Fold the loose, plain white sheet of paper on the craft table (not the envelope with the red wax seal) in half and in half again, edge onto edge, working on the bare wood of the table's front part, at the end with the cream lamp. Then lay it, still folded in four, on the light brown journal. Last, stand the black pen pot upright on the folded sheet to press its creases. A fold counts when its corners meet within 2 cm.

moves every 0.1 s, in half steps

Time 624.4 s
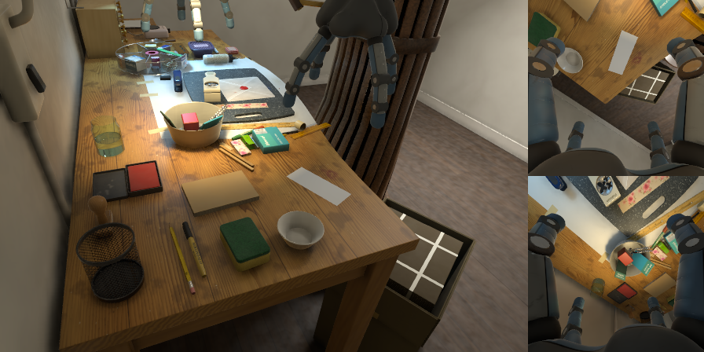C537 R453554483500600500538500407195t500390679i609500679m500609679r391500679e461490587 L540562401500600500462500593195t500610679i610500679m500390679r390500679e636497441

R502498502 L502498502
Li503500499r497500499
Li513500495r487500495
Li523500489r477500489
Li529500483r471500483
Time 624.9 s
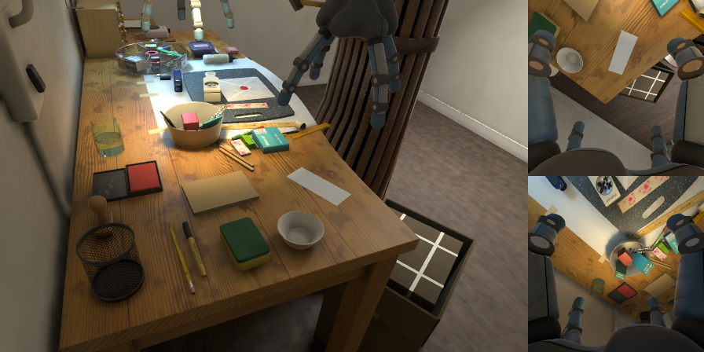C537 R453554483500600500538500407195t500390679i609500679m500609679r391500679e461489587 L540562401500600500462500593195t500610679i626500672m500390679r374500672e636497441

Li523500484r477500484
Li515500489r485500489
Li508500494r492500494
hold
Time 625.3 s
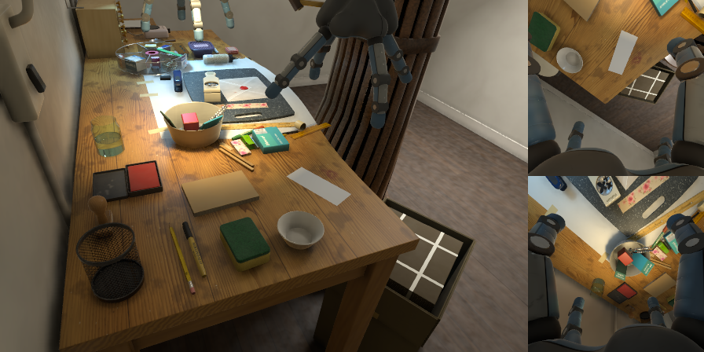C537 R453554483500600500538500407195t500390679i609500679m500609679r391500679e461489587 L540562401500600500462500593195t500610679i646500658m500390679r354500658e636497441

Lt500499500m500501500
L501502504500498500500t500494500m500506500
L501510506500496500500t500489500m500512500
L499516506500494500500t500489500m500512500
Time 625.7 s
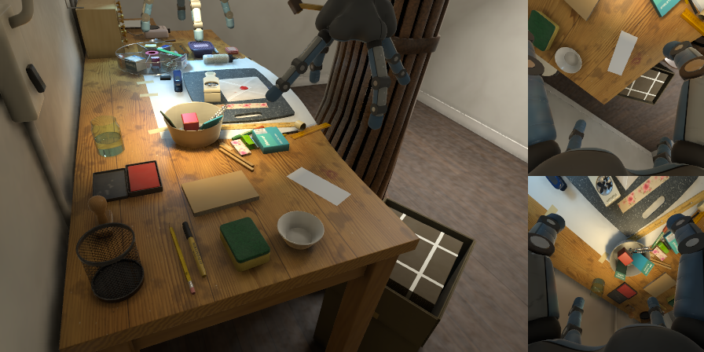C537 R453554483500600500538500407195t500390679i609500679m500609679r391500679e461489587 L540564402500600501460500592182t500601679i645500658m500399679r355500659e636498442

L499516506498494500500t500491500m500511500
L499516506498494500500t500494500m500511500
L501516506500494502500t500495500m500511500
L501516506500494502500t500495500m500511500
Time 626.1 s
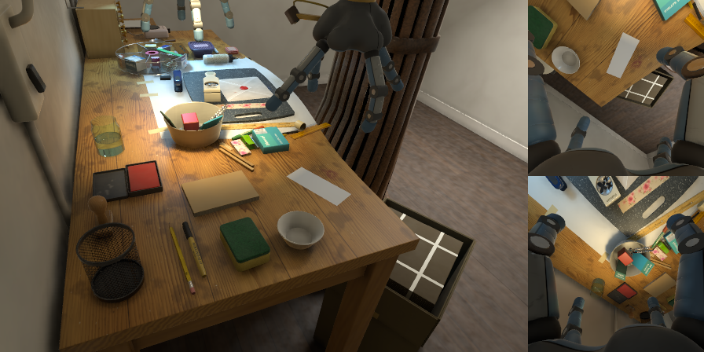C537 R453554483500600500538500407195t500390679i609500679m500609679r391500679e461489587 L539568402500600500456500590160t500593679i645500659m500412679r355500659e635500445

L501516506500494500500t500493500m500511500
L499516506500494500500t500492500m500511500
L499516506500494500500t500492500m500511500
L501516506500494500500t500492500m500512500e496504501
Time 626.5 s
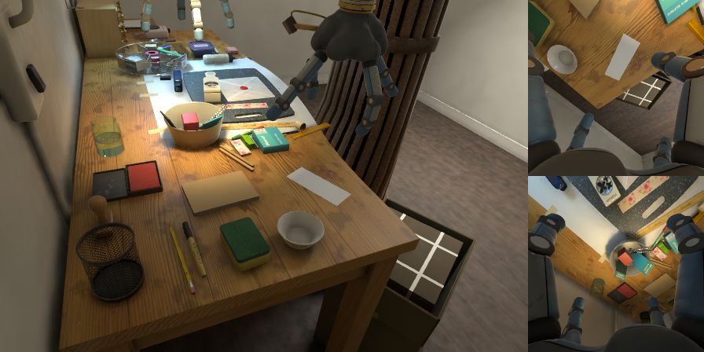C537 R453554483500600500538500407195t500390679i609500679m500609679r391500679e461489587 L539572403500600500452500588138t500583679i645500659m500425679r355500659e634502447

L501516506498494500500t500492500m500512500
L501514506498494500500t500492500m500512500
L501514506500494500500t500492500m500512500
L501516504500494500500t500492500m500512500
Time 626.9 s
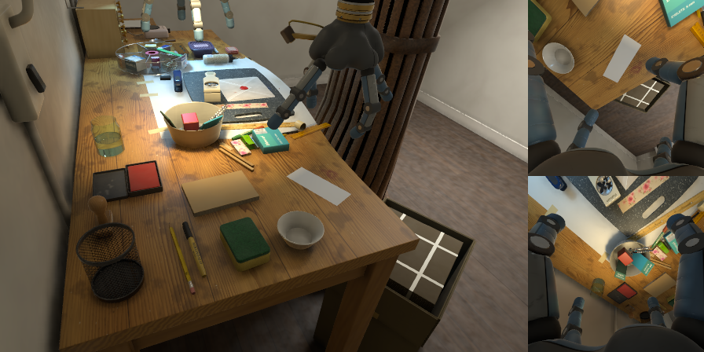C537 R453554483500600500538500407195t500390679i609500679m500609679r391500679e461490587 L539576404500600500448500585114t500573679i645500659m500439679r355500659e633503448

L499516506500494500500t500490500m500512500
L499516506500494500500t500489500m500506500
L499516506500494500500t500488500m500506500
L501516506498494500500t500488500m500504500
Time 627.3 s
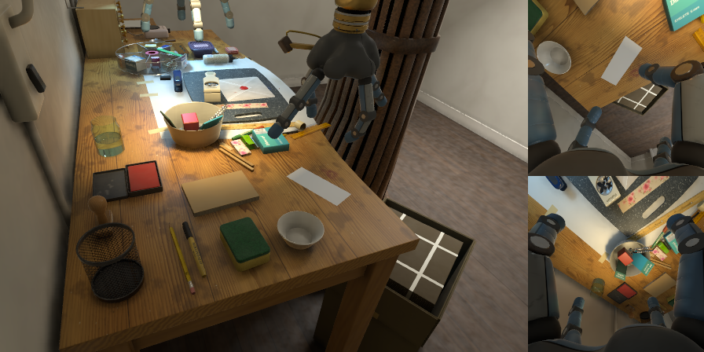C537 R453554483500600500538500407195t500390679i609500679m500609679r391500679e461490587 L538580404500600500444500583092t500560679i645500659m500449679r355500659e632504450

L501516506498494502500t500487500
L501516506500494502500t500496499i500500499m500507498r500500499e495502503
L501516506500494500500t500489496i497500502m500518494r502500502
L499516506500494500500t500498499i501500499m500502499r499500499
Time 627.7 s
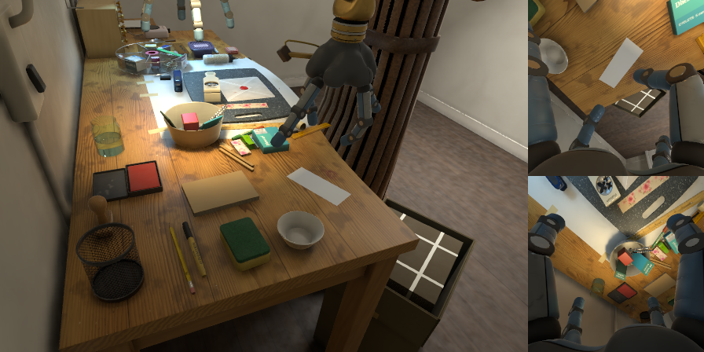C537 R453554483500600500538500407195t500390679i609500679m500609679r391500679e461489587 L538584405500600500440500580068t500548677i640500663m500460676r358500661e631505452

L499516506500494500500t500491498i502500498m500507498r499500499
L499516506500494500500t500502502i508500493m500490503r496500496
L501514506500494500500i505500496r496500496
L501514506498494500500i505500496
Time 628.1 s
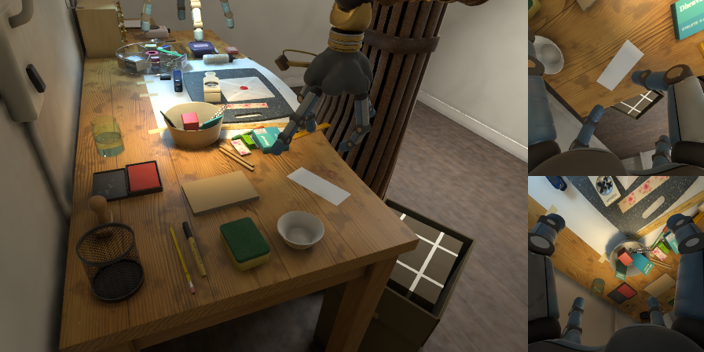C537 R453554483500600500538500407195t500390679i609500679m500609679r391500679e461489587 L538588406500600500436500577075t500548678i645500659m500454678r358500661e630507454

L501516506498494500500
L501516506500494500500
L499516506500494502500i501500499
L499516506500494502500e494504501
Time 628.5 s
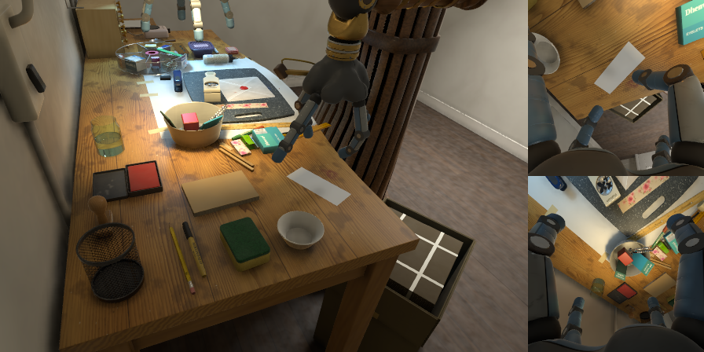C537 R453554483500600500538500407195t500390679i609500679m500609679r391500679e461489587 L537593407500600500432500574077t500549679i644500659m500452678r358500661e629508456

L501516506500494500500
L501516504500494500500
L499516504500494500500
L499516506498494500500
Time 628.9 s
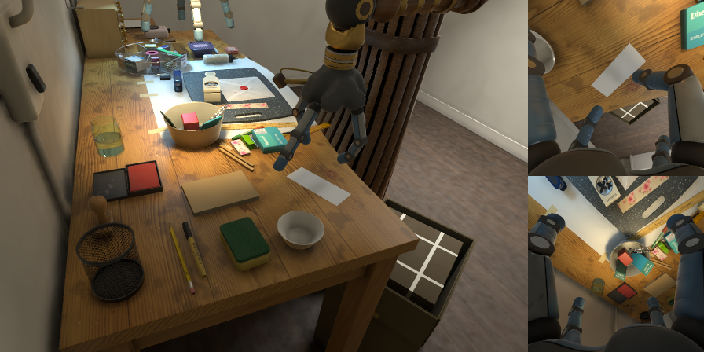C537 R453554483500600500538500407195t500390679i609500679m500609679r391500679e461490587 L537597407500600500429500570077t500549679i644500659m500452678r358500661e627509457

L499514506498494500500
L501510506
hold
hold
hold
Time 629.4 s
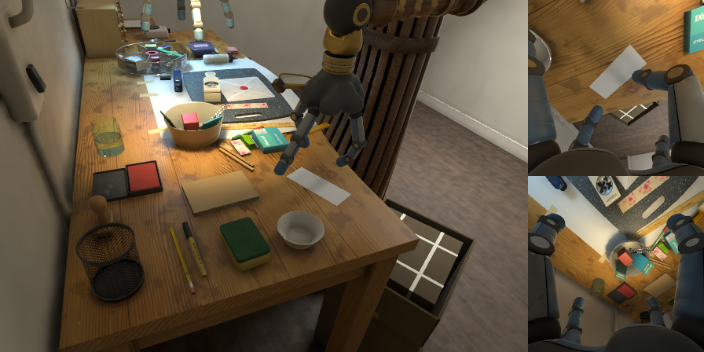C537 R453554483500600500538500407195t500390679i609500679m500609679r391500679e461490587 L537599408500600500428501569077t500549679i644500659m500452678r358500661e627510459

hold
hold
L501496504
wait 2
L502504502
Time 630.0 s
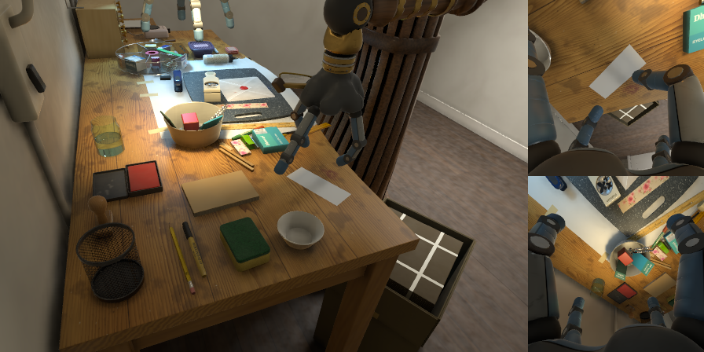C537 R453554483500600500538500407195t500390679i609500679m500609679r391500679e461490587 L537599408500600500428501569077t500549679i644500659m500452678r358500661e627510459

L502532500
L502562498e482508500
L502574498e478508499
L502572500e475510503
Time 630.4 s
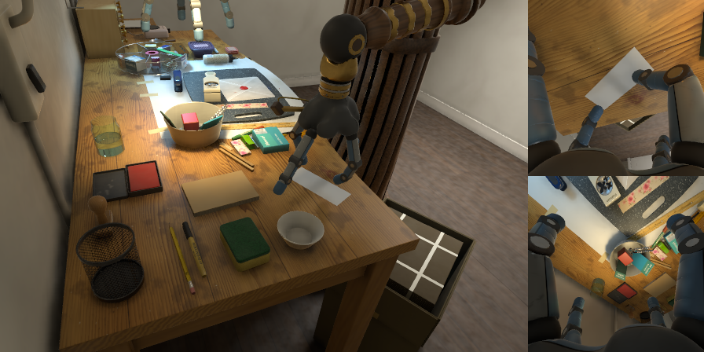C537 R453554483500600500538500407195t500390679i609500679m500609679r391500679e461490587 L537613408501600500427500569077t500549679i644500659m500452678r358500661e623511459

L502548502
L503522503
L502512502500498502500
L502510502
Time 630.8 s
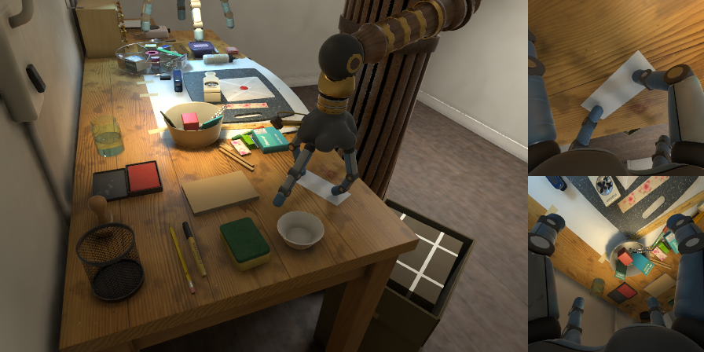C537 R453554483500600500538500407195t500390679i609500679m500609679r391500679e461490587 L537619407500600500427500568077t500549679i644500659m500452678r358500661e621513460

L502506502
hold
Lm500499501
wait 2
L502502502
L502504502t500499500
hold
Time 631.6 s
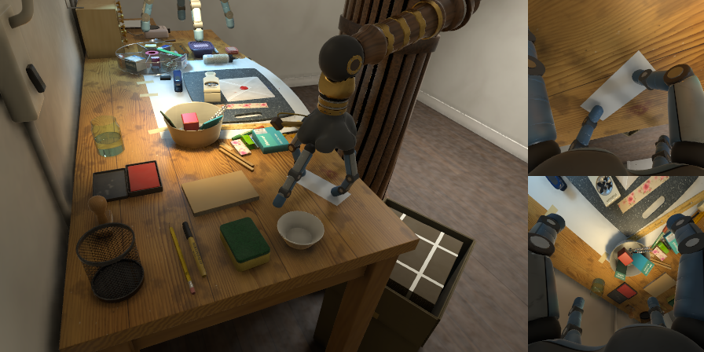C537 R453554483500600500538500407195t500390679i609500679m500609679r391500679e461489587 L538619407500600500427500568077t500549679i644500659m500452678r358500661e620513460

hold
Lm500498501
Lm500500501r496500496
Lt500497499i501500499m500505499r497500497
Lt500493498i497500502m500510497r501500501
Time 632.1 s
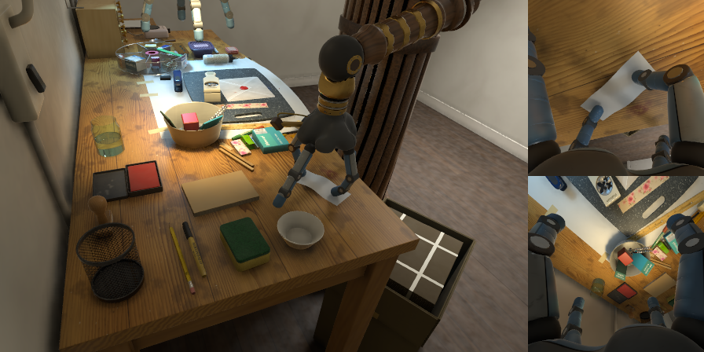C537 R453554483500600500538500407195t500390679i609500679m500609679r391500679e461489587 L538619407500600500427500568074t500547678i644500660m500454678r359500662e620513460

Lt500492498i492500506m500512497r505500504
Lt500493498i491500507r507500506
Lt500495499i494500505m500506499r508500506
L502500502t500496500i497500502m500505499r507500505
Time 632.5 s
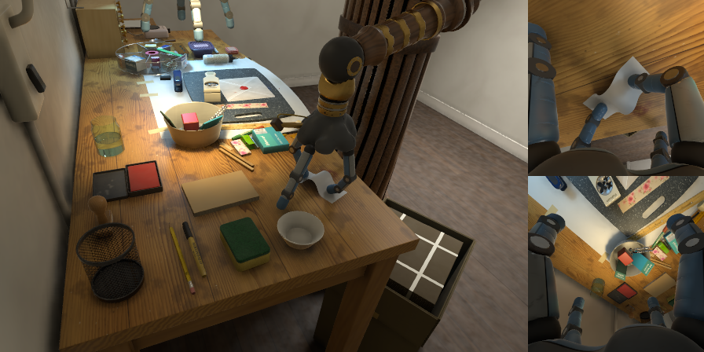C537 R453554483500600500538500407195t500390679i609500679m500609679r391500679e461490587 L537620407500600500427500568055t500539676i631500670m500464676r367500668e620513460

Lt500496500m500504499r505500503
Lt500497500i499500501m500504499
Lt500497500i497500502m500504500r499500499
Lt500497500i496500502
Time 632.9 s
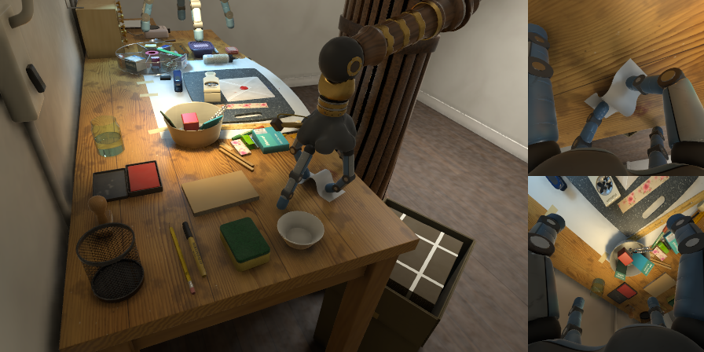C537 R453554483500600500538500407195t500390679i609500679m500609679r391500679e461490587 L537620408500600500427500568047t500535676i629500671m500469675r376500674e620513460

Lt500497500i498500501m500503500
Lt500497500i498500501m500503500
Lt500497500i496500502m500504499
hold
Lt500497500i496500502m500503500
Li496500502m500503500
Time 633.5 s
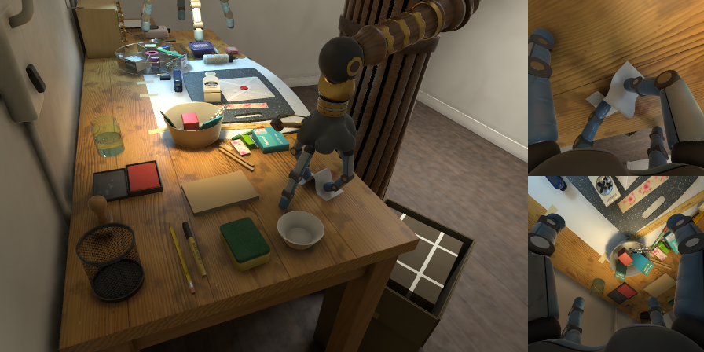C537 R453554483500600500538500407195t500390679i609500679m500609679r391500679e461490587 L537620408500600500427500568036t500530676i623500674m500474675r376500674e620513460

L502498502t500498500i496500502
Lt500498500m500503499
Lt500497500i497500501
Lm500503500
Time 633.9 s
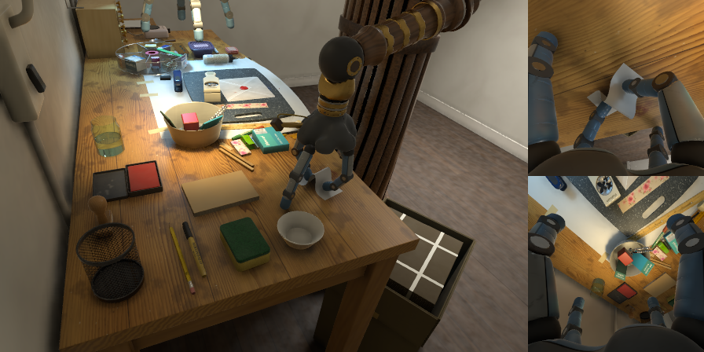C537 R453554483500600500538500407195t500390679i609500679m500609679r391500679e461490587 L538620408500600500427500568031t500527676i618500676m500476674r376500674e620513460

L502496502t500498500i498500501
L502496500t500498500i497500501m500503500
L502496500i498500501
L502496500t500497499m500503499
